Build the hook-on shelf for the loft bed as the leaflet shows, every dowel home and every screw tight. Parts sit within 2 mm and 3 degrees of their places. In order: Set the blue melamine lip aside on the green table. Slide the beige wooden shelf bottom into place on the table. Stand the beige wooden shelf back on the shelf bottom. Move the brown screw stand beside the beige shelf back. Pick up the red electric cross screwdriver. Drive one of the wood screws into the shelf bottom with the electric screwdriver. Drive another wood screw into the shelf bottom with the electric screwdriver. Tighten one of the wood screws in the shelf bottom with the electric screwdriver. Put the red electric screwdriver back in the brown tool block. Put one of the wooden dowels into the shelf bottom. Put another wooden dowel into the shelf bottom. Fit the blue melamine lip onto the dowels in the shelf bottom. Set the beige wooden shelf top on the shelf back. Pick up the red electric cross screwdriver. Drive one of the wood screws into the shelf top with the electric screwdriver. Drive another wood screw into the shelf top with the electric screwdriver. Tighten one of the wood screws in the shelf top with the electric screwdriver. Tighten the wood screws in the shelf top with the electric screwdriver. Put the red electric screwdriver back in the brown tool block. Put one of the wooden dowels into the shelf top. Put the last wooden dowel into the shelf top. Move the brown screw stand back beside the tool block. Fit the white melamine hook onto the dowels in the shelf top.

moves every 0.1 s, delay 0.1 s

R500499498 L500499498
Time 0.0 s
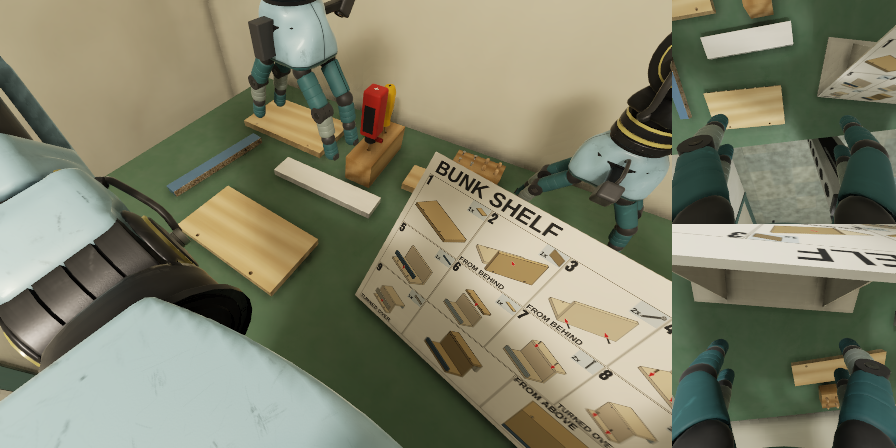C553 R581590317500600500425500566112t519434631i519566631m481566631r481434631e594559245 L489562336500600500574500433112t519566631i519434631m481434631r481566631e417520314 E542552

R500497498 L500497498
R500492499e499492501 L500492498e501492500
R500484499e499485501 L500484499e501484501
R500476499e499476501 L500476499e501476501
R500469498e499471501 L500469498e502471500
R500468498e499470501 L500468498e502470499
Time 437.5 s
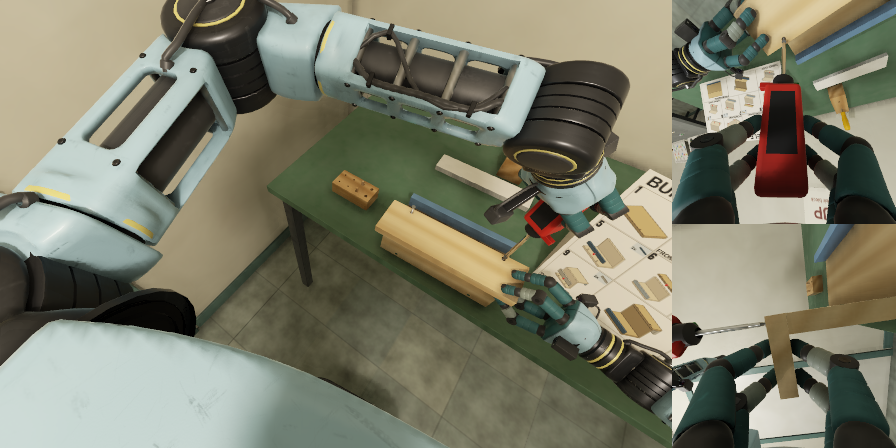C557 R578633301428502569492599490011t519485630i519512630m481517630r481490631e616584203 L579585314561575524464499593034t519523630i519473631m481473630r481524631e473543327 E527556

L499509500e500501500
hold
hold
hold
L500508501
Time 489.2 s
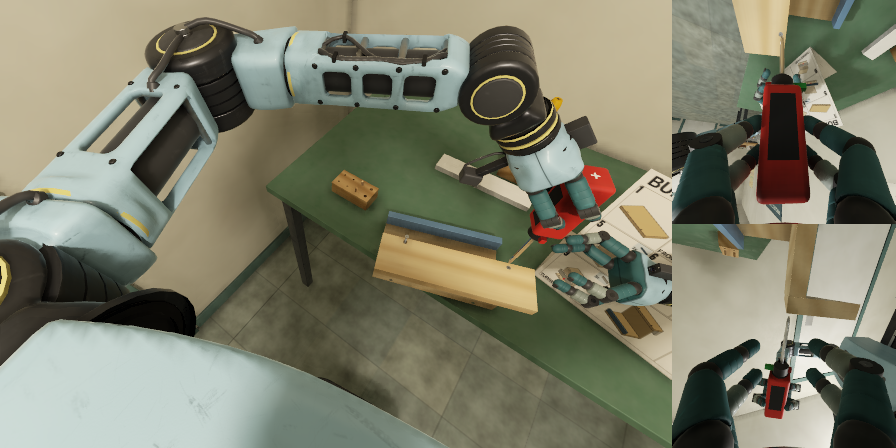C557 R597620303404498529471519406049t518468631i519533631m481533631r481467631e613583230 L577584311570569485519501598034t519524629i519473630m481473630r481523630e462553330 E527556

R501507488523505492500e506499485
R500507488522505492500r500501500 Le500498500
R500507489522504491500e504500487
R498507490522504491500
R498507490523504490500
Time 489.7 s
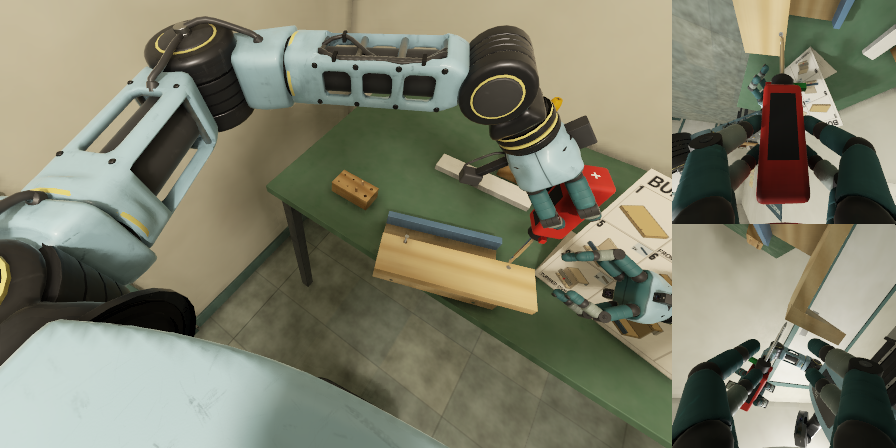C557 R598623300406499535469548418049t518468631i519532631m481532631r481468631e615583225 L577584311570569485519501598034t519524629i519473630m481473630r481523630e462553330 E527556

R497506490522505491500
R496507489522505491500
R495507490522505490500
R494508490522504490500
R494508491522504489500
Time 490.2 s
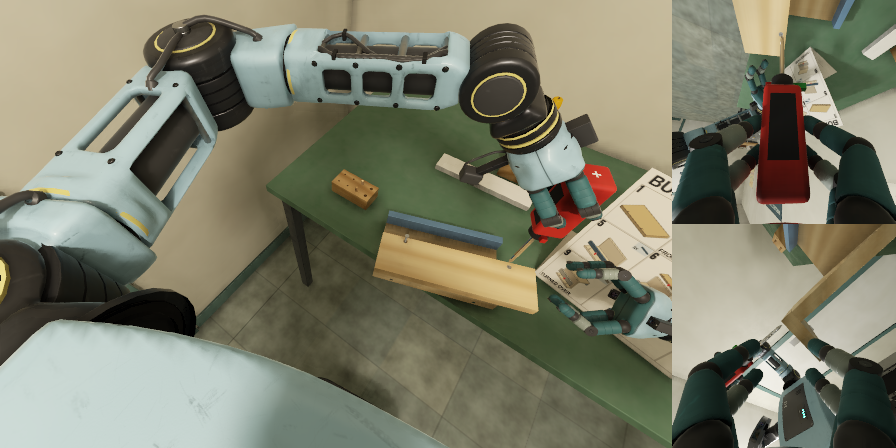C557 R597625296409500541473576440049t518468631i519532631m481532631r481468631e616583217 L577584311570569485519501598034t519524629i519473630m481473630r481523630e462552330 E527556

R493508491522504489500
R493508491522505489500
R492508491521504489500
R491508491521504489500
R491508491521504488500
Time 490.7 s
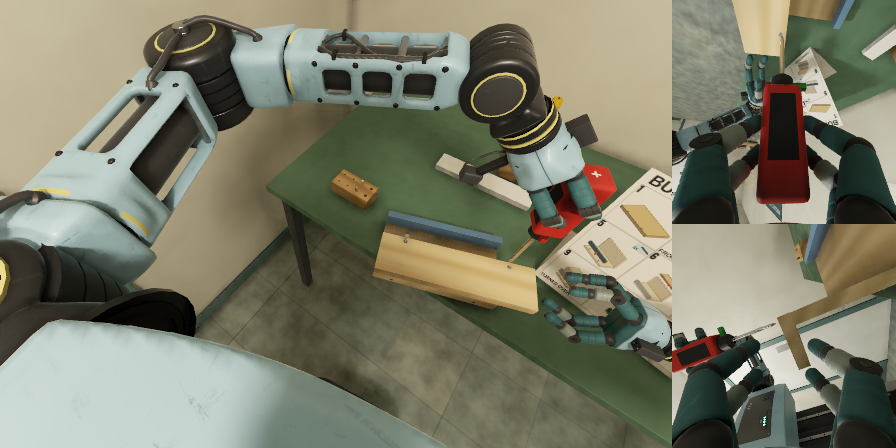C557 R595629293411500547484594469049t518468631i519532631m481532631r481468631e616584211 L577584311570569485519501598034t519524629i519473630m481473630r481523630e462552330 E527556

R491508492521504488500
R492507493518504490500
R493505494514503492500
R495502496509502495500
hold
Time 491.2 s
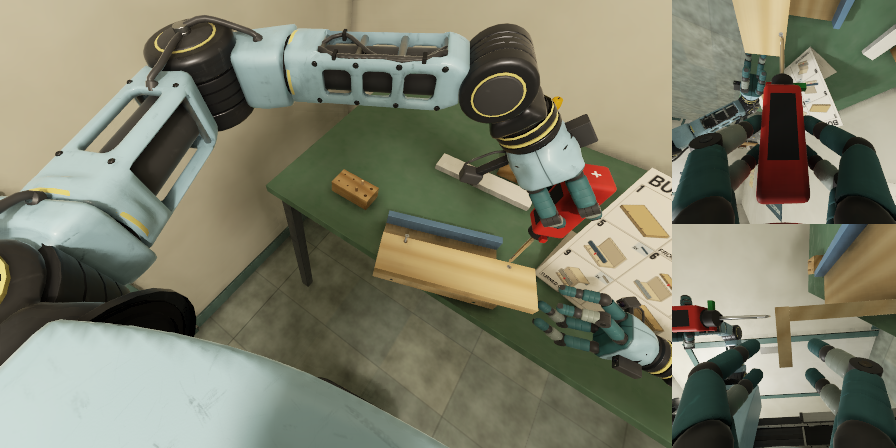C557 R592633290414500552499600499049t518468631i519532631m481532631r481468631e615585205 L577584311570569485519501598034t519524629i519473630m481473630r481523630e462552330 E527556

hold
hold
hold
R496499501
R493499503
R489499506e500499505
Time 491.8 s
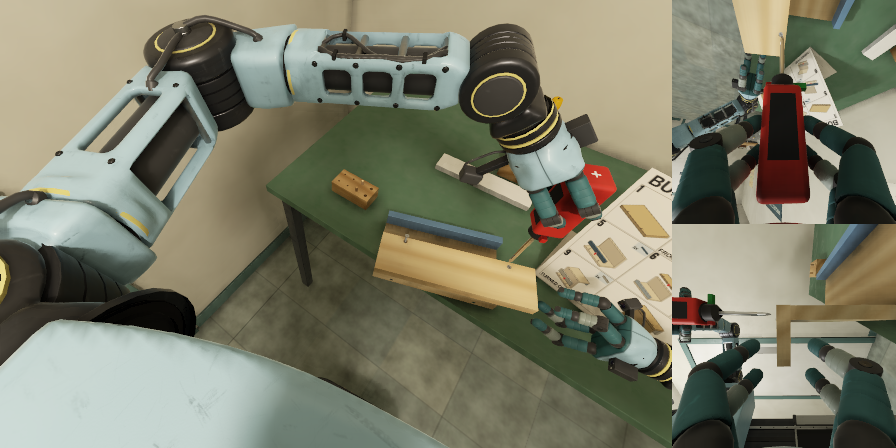C557 R592633290415500552501600501049t518468631i519532631m481532631r481468631e615585205 L577584311570569485519501598034t519524629i519473630m481473630r481523630e462552330 E527556

R486498508
R485498508
R485499508
R486498508
R486499509t500506500i500495500m500495500r500505500
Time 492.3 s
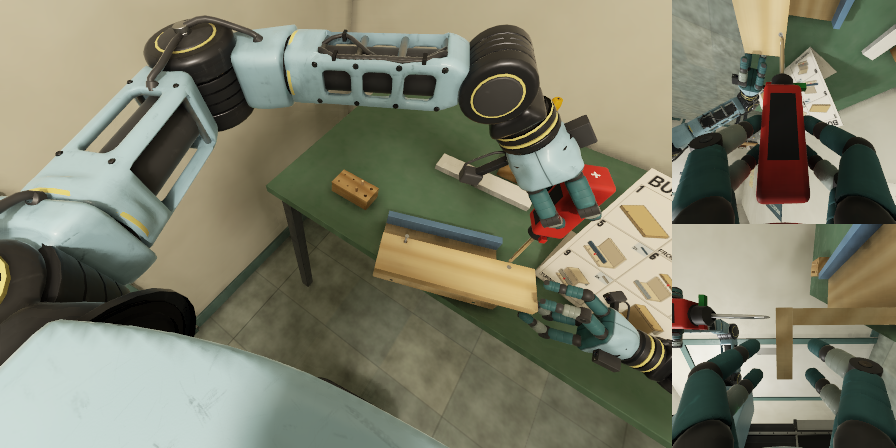C557 R586633294415500552500600501049t518468631i519532631m481532631r481468631e615585206 L577584311570569485519501598034t519524629i519473630m481473630r481523630e463552330 E527556

R487498508
R488499506t500506500i500495500m500495500r500505500
Rt500506500i500495500m500495500r500505500
Rt500506500i500495500m500495500r500505500
Rt500506500i500495500m500495500r500505500
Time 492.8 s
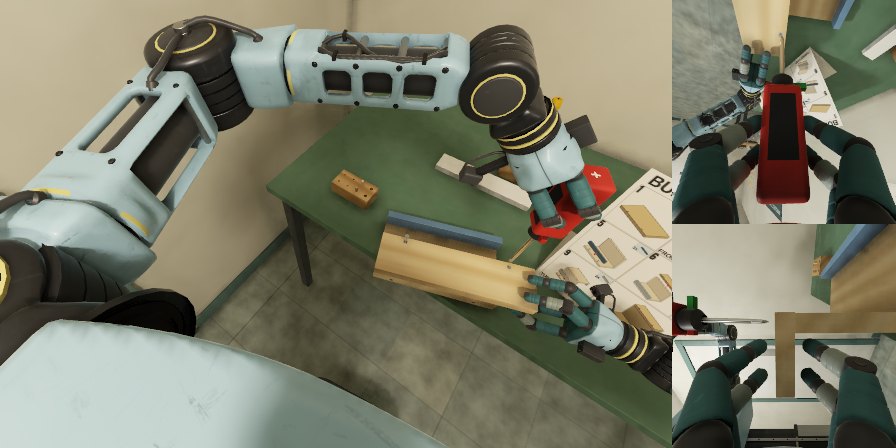C557 R583632296415500552500600501032t518477632i519526631m481525631r481475631e615586207 L577584311570569485519501598034t519524629i519473630m481473630r481523630e463552330 E527556

Rt500506500i500495500m500495500r500505500
Rt500506500i500495500m500495500r500505500
Rt500506500i500495500m500495500r500505500
Rt500506500i500495500m500495500r500505500
Rt500506500i500495500m500495500r500505500
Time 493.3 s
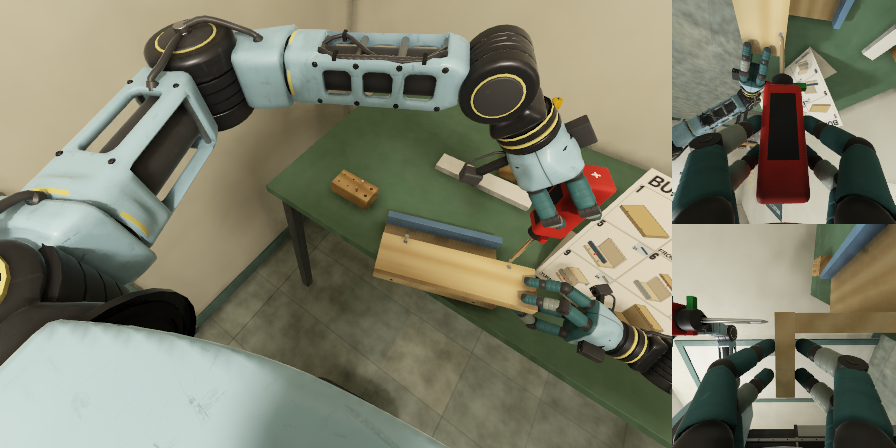C557 R583632296415500552500600501018t518485632i519519631m481519631r481481631e615586207 L577584311570569485519501598034t519524629i519473630m481473630r481523630e463552330 E527556

Rt500501499i500495500m500495500r500505500
Ri500499500m500499500r500505500
R497499500500501500500r500505500 L499498499
R497499500500503500500t500517493i500478490m500478490r500520490 L500497497501502500500
R496499501500506500500t500530484i500460474m500460474r500537474 L501497497502504500500
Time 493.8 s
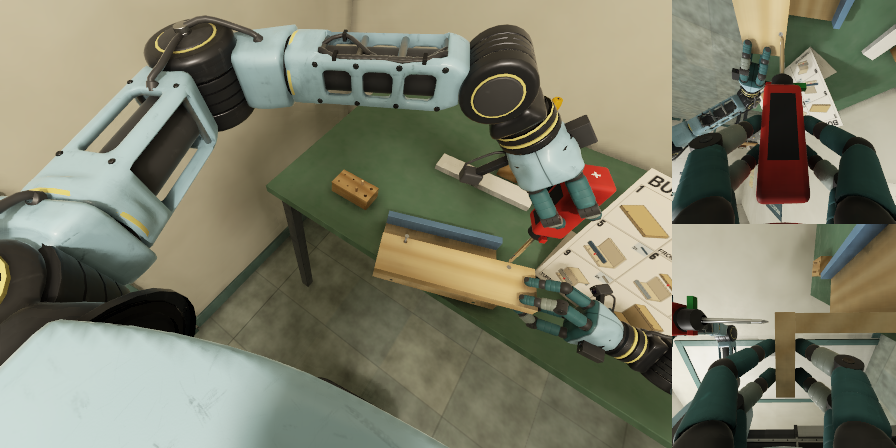C557 R583632296415500553500600501013t518487631i519516631m481516631r481487631e615586207 L578584311570570485520501598034t519524629i519473630m481473630r481523630e463552330 E527556

R495499502500508500500t500537474i500451457m500451456r500546457 L502496498503506500500
R494499503500510500500m500451457r500545459 L502497501503508500500
R493500504500511500500 L501498503502509500500
R493499505500511500500t501535475m500452458 L499499505501509500500
R493499505500512500500 L499498506500509500500
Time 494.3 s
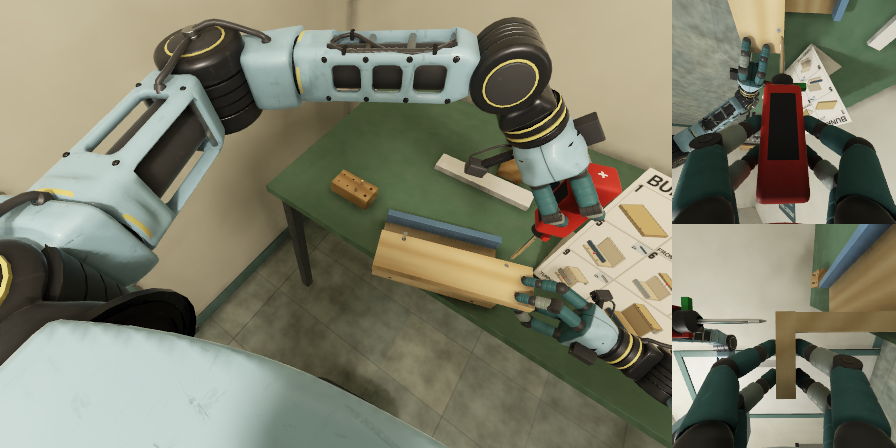C557 R581632298421500562500600501010t518488631i519515631m481515631r481488630e615585204 L579584311568570480529498596034t519524629i519473630m481473630r481523630e465553330 E527556

R494499505500513500500e500499491 L499499505500509500500e506504498
R495499505500513500500 L500499505500510500500
R495500504500512500500 L500499503500509499500
R496500503500511500500 L500498503500507499500
R498500502500509500500 L499499502500505499500
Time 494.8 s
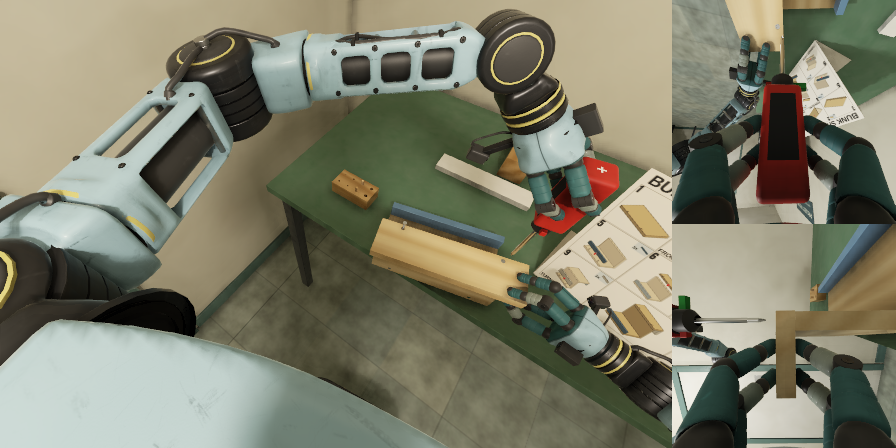C557 R579632299430500571501600500010t519488631i519515631m481515630r481489630e615584200 L580583313565570471542498591034t519524629i519473630m481473630r481523630e467555329 E527556

hold
hold
R500500501
hold
hold
hold
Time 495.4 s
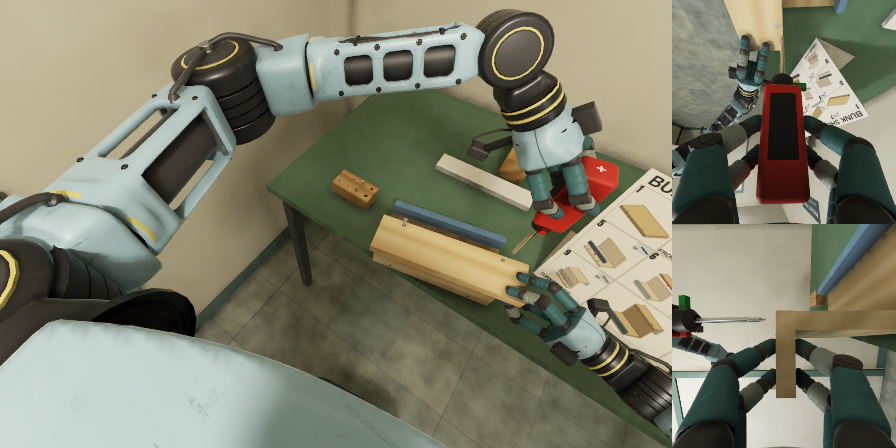C557 R579632300433500574501600500010t519488631i519515631m481515630r481488630e615584198 L580583313565570469545498589034t519524629i519473630m481473630r481523630e468557329 E527556

hold
L499499500
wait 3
L497499500
L495500499
L492502499499501501500
L491503498
L492503498
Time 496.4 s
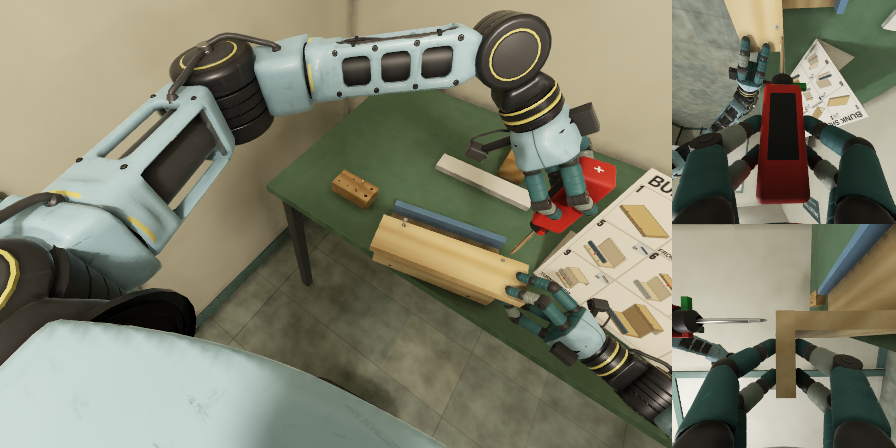C557 R579632300433500574501600500010t519488631i519515631m481515630r481488630e615584198 L579584313564570469545498589034t519524629i519473630m481473630r481523630e467557329 E527556

L493503499
Rt499535475i500452456 L495503500
L497503500
L498503499
L499503499
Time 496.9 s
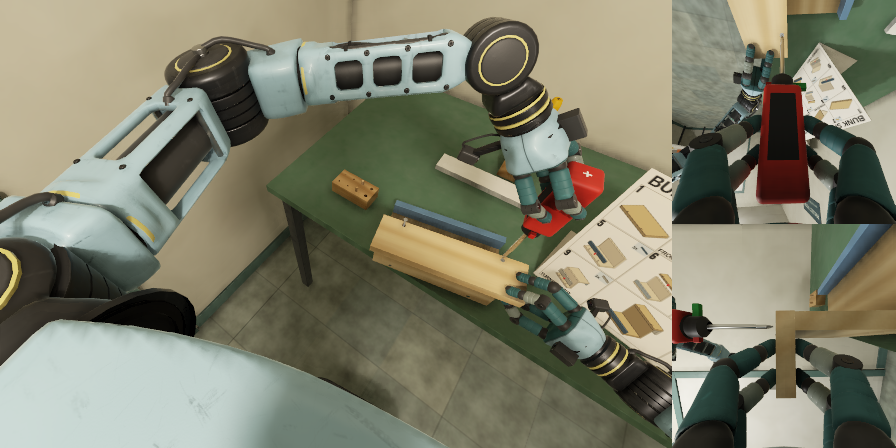C557 R579632300433500574501600500010t518488631i519515631m481515630r481488630e615584198 L577586313564570468546499589034t519524629i519473630m481473630r481523630e466558330 E527556

L498503499
L498503500
L499502500
L499502500
L500503500
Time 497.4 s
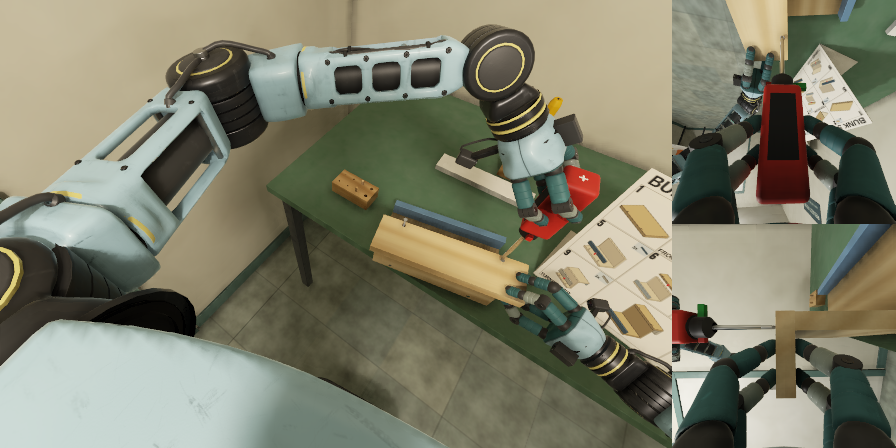C557 R579632300433500574501600500010t518488631i519515631m481515630r481488630e615584198 L577587313564570468546499589034t519524629i519473630m481473630r481523630e466559330 E527556

L500505499
L500506499
L500507499
L501508499
hold
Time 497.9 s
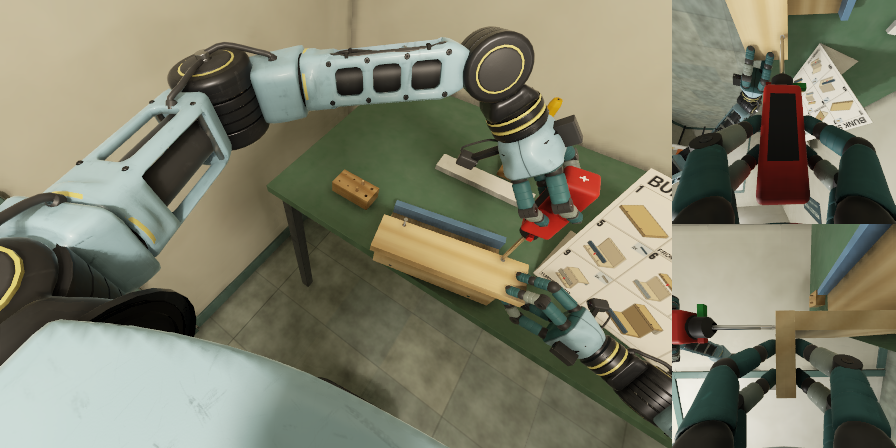C557 R580632300433500574501600500010t518488631i519515631m481515630r481489630e616584199 L577587313564570468546499589034t519524629i519473630m481473630r481523630e466559330 E527556

hold
hold
hold
Rt500535476i500452455
L499504500
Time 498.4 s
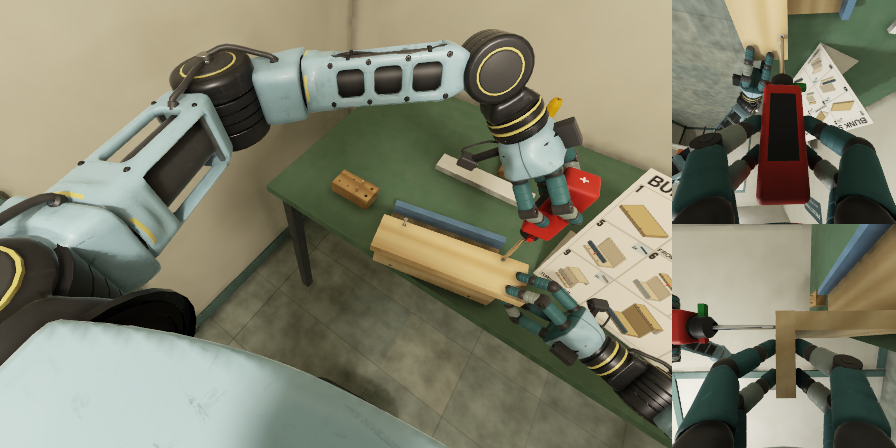C557 R580632300433500575501600500010t518488631i519515631m481515630r481488630e616584199 L578588313564570468546499589034t519524629i519473630m481472630r481523630e466560330 E527556

L499503500
L498503501
L498502501
hold
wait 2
L499502500500497501500e498494501
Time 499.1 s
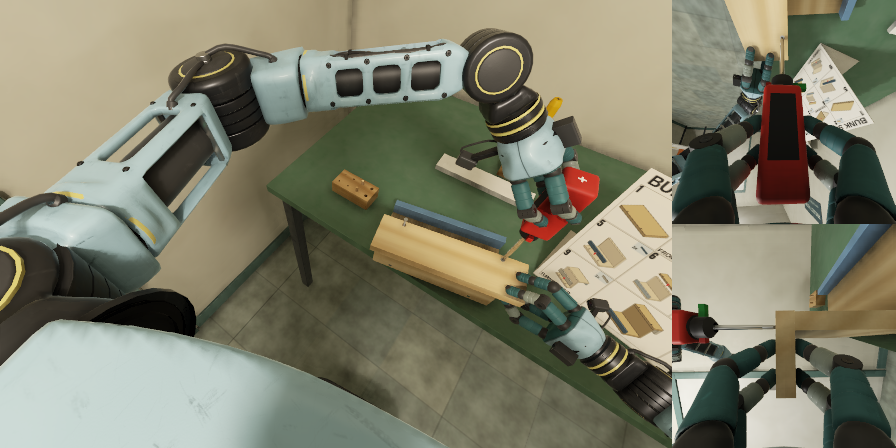C557 R579632300433500575501600500010t518488631i519515631m481515630r481488630e615584198 L577588313564570467546499589034t519524629i519473630m481472630r481523630e466560330 E527556

L499502500500494501500
L499502499501490501500
L498502499501488500500
L498503500500486500500
L498503500500486500500
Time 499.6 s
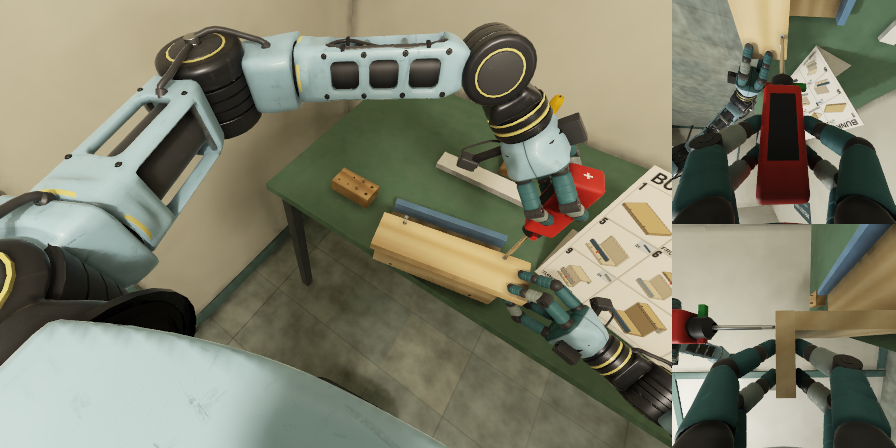C557 R579631300433500575501600500010t518488631i519515631m481515630r481488630e616583198 L577586313567570474537498593034t519524629i519473630m481472630r481523630e465555330 E527556

L498503500500487501500
L499503500500490501500
L499504500500493501500
hold
hold
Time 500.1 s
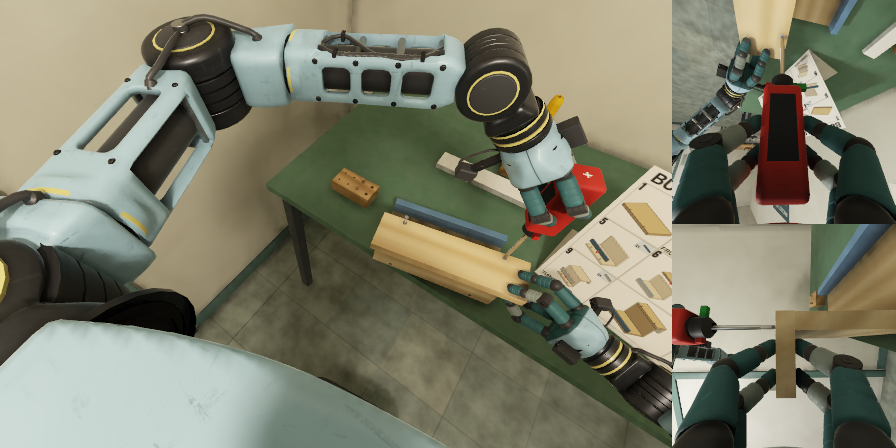C557 R579631300434500575501600500010t518488631i519515631m481515630r481488630e616583198 L577586313570570484524499597034t519524629i519473630m481472630r481523630e463552331 E527556

hold
hold
hold
L500505500
hold
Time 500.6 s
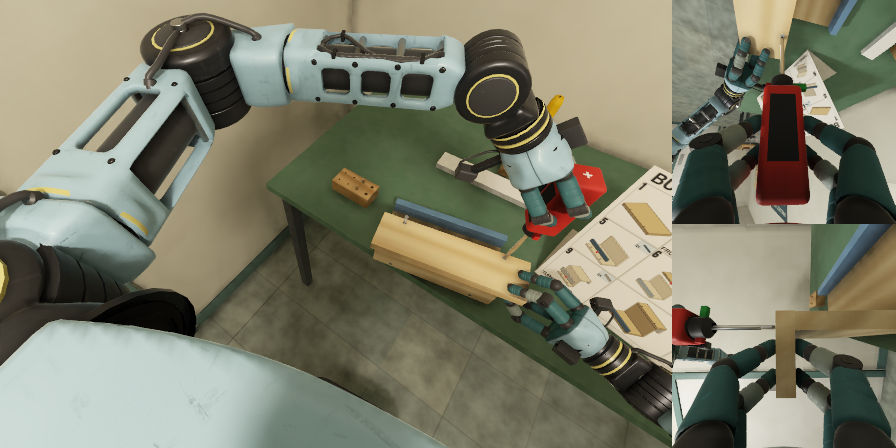C557 R579631300434500575501600500010t518488631i519515631m481515630r481488630e616583198 L577586313570570484523499597034t519524629i519473630m481473630r481523630e462552331 E527556

L500506500
L500507500
L500508500
L500507500
hold
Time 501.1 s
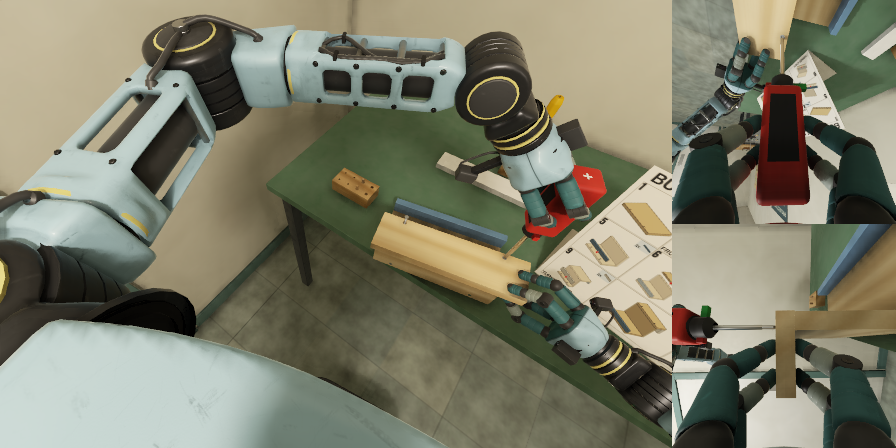C557 R580631300434500575501600500010t518488631i519515631m481515630r481488630e616583198 L577586313570570484523499597034t518524629i519473630m481472630r481523630e463552331 E527556

hold
hold
Rt500534477i500452454r500544460
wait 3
L500505501
L499503501
L499500501
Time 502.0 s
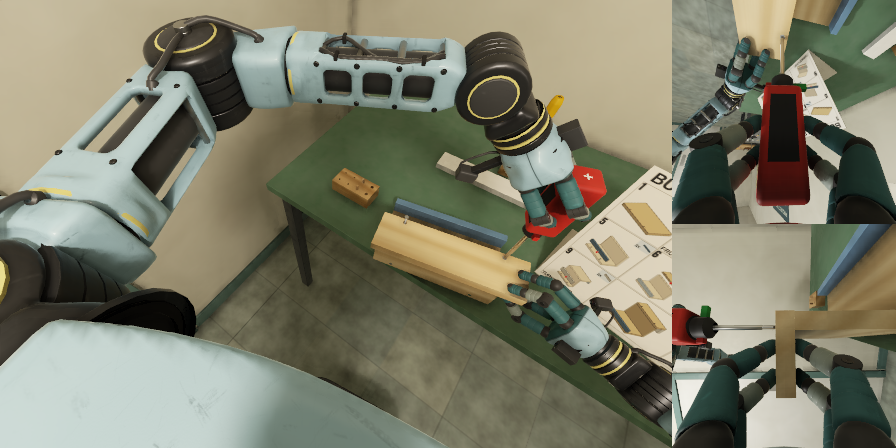C557 R580631300434500575501600500010t518488631i519515631m481515630r481488630e616583198 L578586313570570484524499597034t518524629i519473630m481472630r481523630e463552331 E527556

L498498501
L498496501
L497494501
L497493500
L497492500
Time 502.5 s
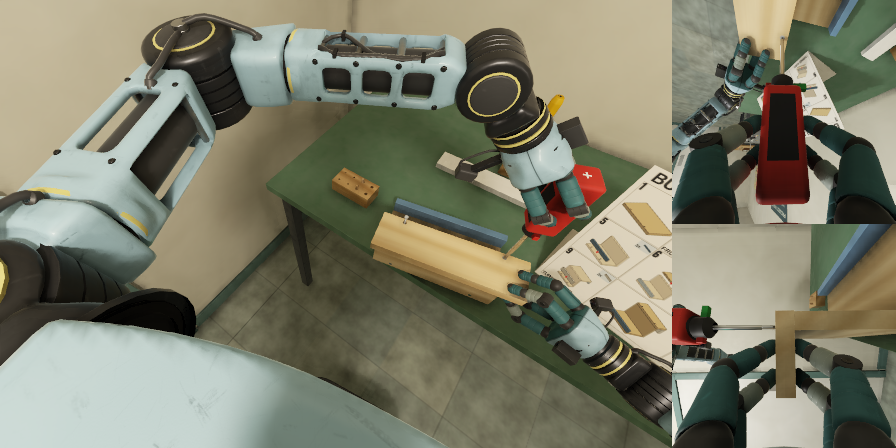C557 R579630300434500575500600500010t518488631i519515631m481515630r481488630e616583197 L577585313570570484523499597034t519524629i519473630m481473630r481523630e462552331 E527556

L498492500
L498491500
L499491500
L498493499
hold
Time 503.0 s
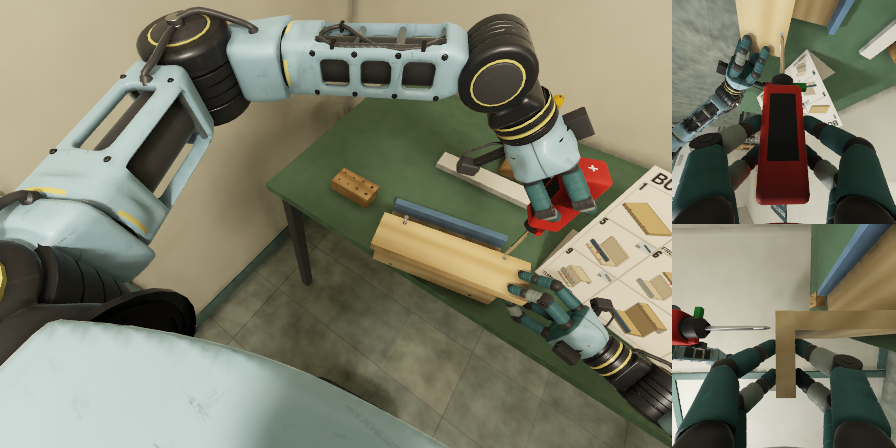C557 R579631300434500575501600500010t518488631i519515631m481515630r481488630e616583197 L577583313570570485522499597034t519524629i519473630m481472630r481523630e462551331 E527556

hold
L499498500
hold
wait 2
L499501499
L499503499
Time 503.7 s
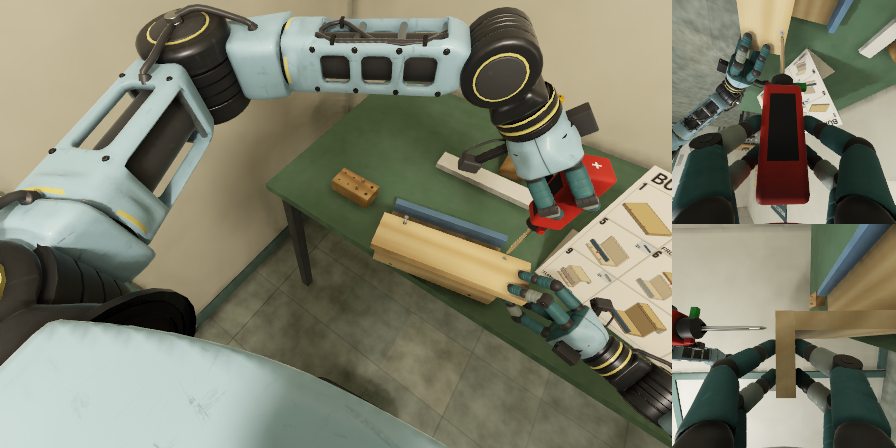C557 R579631300434500575501600500010t518488631i519515631m481515630r481488630e616583197 L577582313570570485522499597034t519524629i519473630m481472630r481523630e462550330 E527556

L500505499500500499500
L500506500
L500505500
L499504500
L499503499
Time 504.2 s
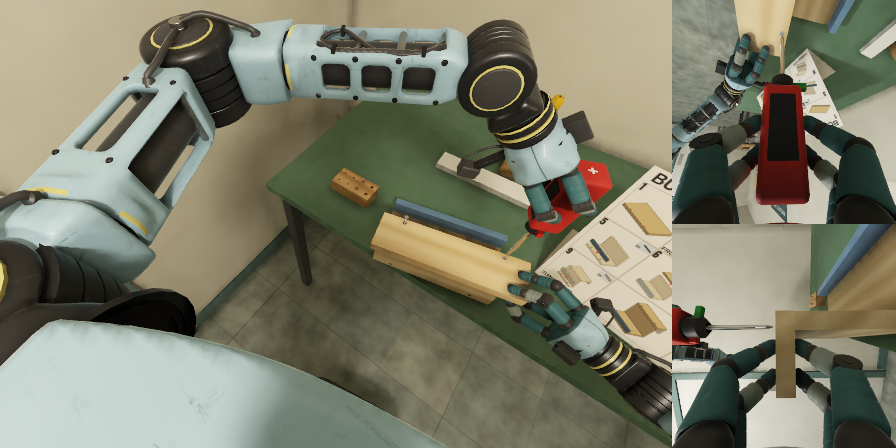C557 R579631300434500575501600500010t518488631i519515631m481515630r481488630e616583197 L577584313570570485522499597034t519524629i519473630m481472630r481523630e462552331 E527556

L499503499
L499503499
L499503500
L499503500
L499503500
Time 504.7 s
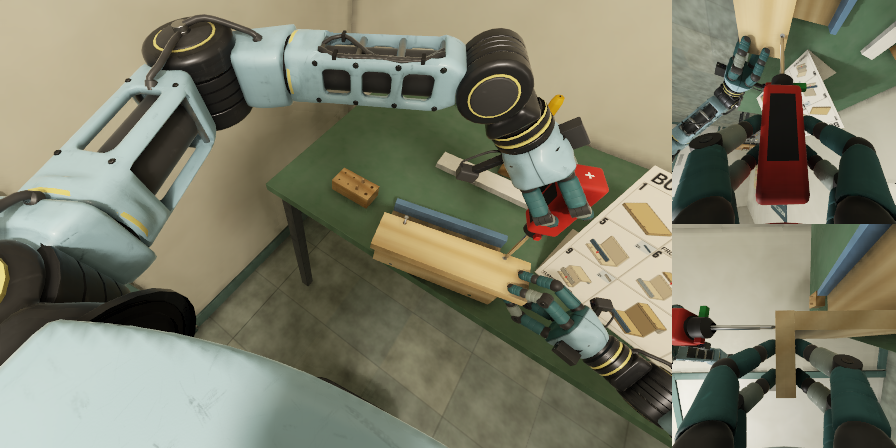C557 R579631300434500575501600500010t518488631i519515631m481515630r481488630e616583197 L577586313570570485523499597034t519524629i519473630m481472630r481523630e463552331 E527556

L499503500
L499503500
L499504500
hold
hold
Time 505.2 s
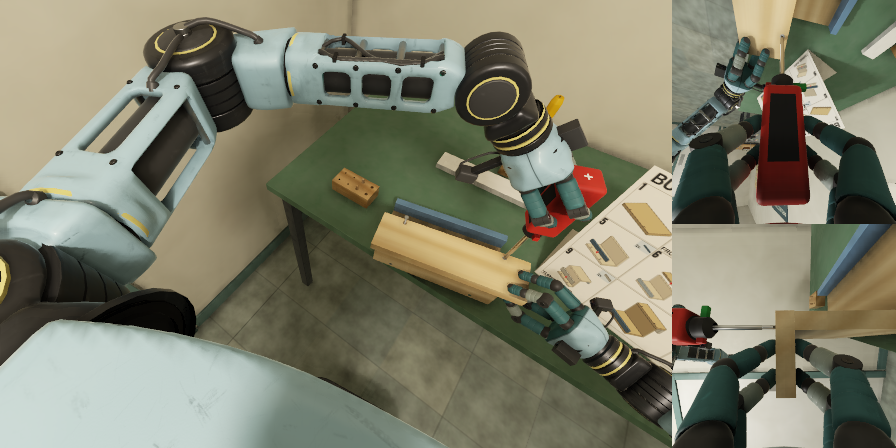C557 R580631300434500575501600500010t518488631i519515631m481515630r481488630e616583198 L577586313570569484523499597034t519524629i519473630m481472630r481523630e463553331 E527556

Rt500534478i500452453
hold
hold
L500504500500497500500
L500504500500495500500
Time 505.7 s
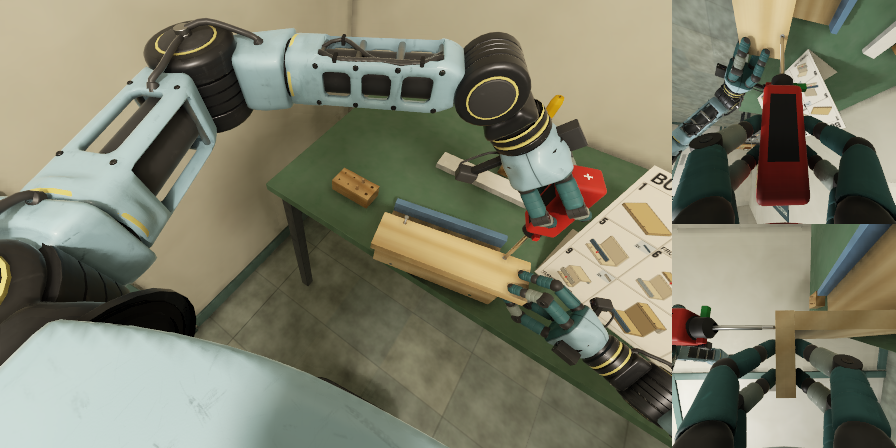C557 R580631300434500575501600500010t518488631i519515631m481515630r481488630e616583198 L577586313570569484524498597034t518524629i519473630m481472630r481523630e463553331 E527556

L500504500500492501500
L499504500500490501500e502491499
L499504500500489501500
L499505500500488500500
L499505500500488500500
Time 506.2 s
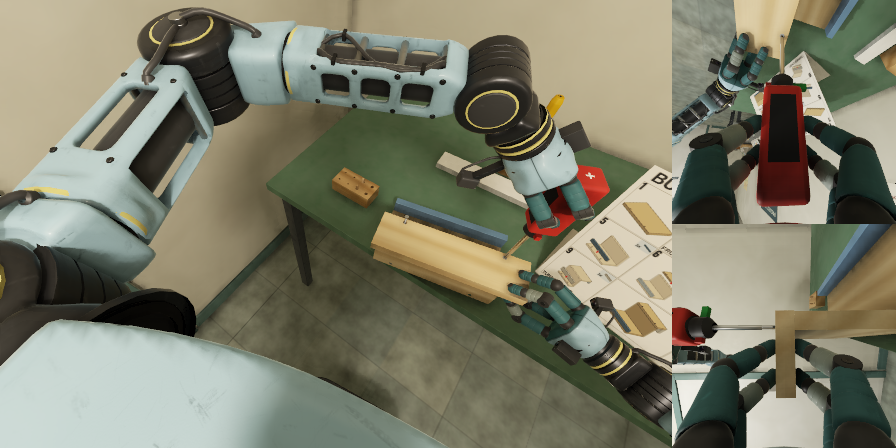C557 R580630300434500575501600500010t518488631i519515631m481515630r481488630e616583198 L578586313571569491514498599034t518524629i519473630m481472630r481523630e463550331 E527556

L500505500500488500500
L500504500500490501500
L500505500500491501500
hold
hold
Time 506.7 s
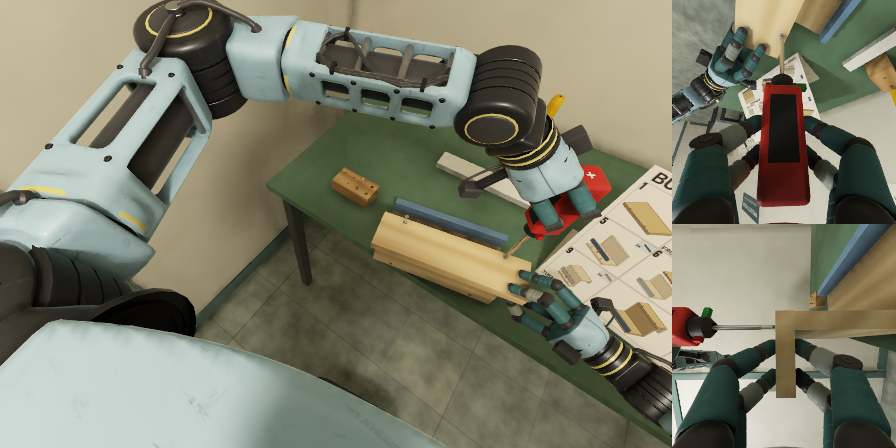C557 R580630300434500575501600500010t518488631i519515631m481515630r481488630e616583198 L578586313572569501500498600034t518524629i519473630m481472630r481523630e463548330 E527556

hold
hold
L499504500499496501500
L499504500499493500500
L499504500500490500500e505494498
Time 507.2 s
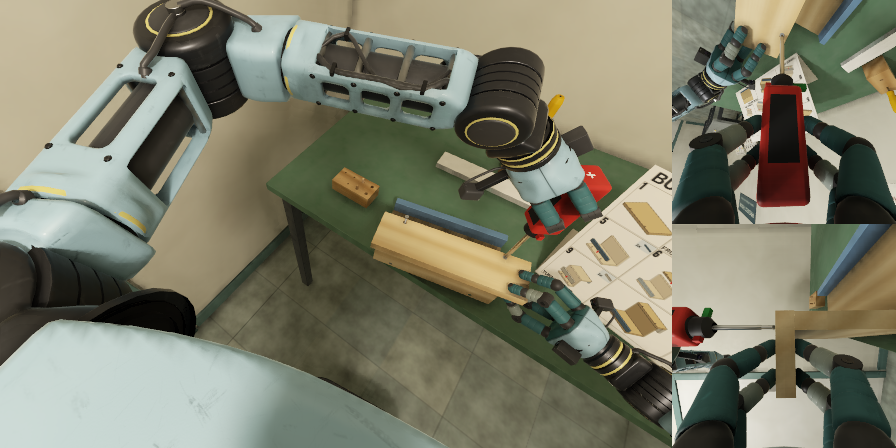C557 R580630300434500575501600500010t518488631i519515631m481515630r481488630e616583198 L578586313572569503498499600034t518524629i519473630m481472630r481523630e464547330 E527556

L499504499500487501500
L499505499500486501500
L499504499500485501500
L499505500500487500500
L499505500500489501500
